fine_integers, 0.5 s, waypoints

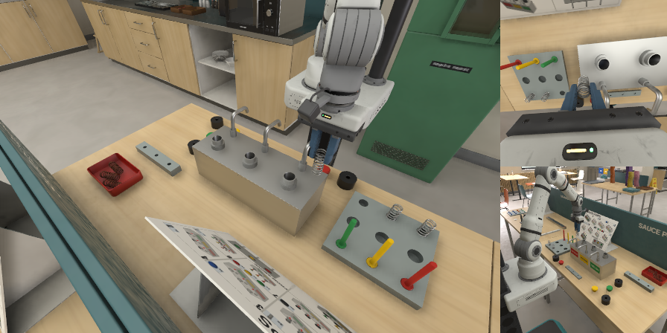R 530 209 236, -1 1 -100, 0 -100 -1, 23. Base. Camera 903 322 556, -55 -46 -70, -63 78 -2
52959,20874,23551,-31346,67,100,2320,0,0,0

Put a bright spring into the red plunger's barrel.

55347,15681,23069,-31377,207,97,1532,-4,0,0
